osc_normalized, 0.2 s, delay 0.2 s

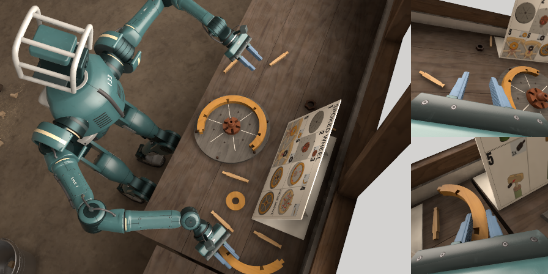R 745 -320 857, 77 -27 -57, -33 -94 0, 29. L 555 404 938, 81 -13 -58, -16 -99 0, 46. Base. Camera 856 -411 2081, -28 35 -90, 91 41 -12

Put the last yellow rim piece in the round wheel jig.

[-0.048, 0.073, 0.080, 0.000, 0.000, 0.000, 1.00, 0.000, 0.000, 0.000, 0.000, 0.000, 0.000, 0.17, 0.000, 0.000, 0.000]
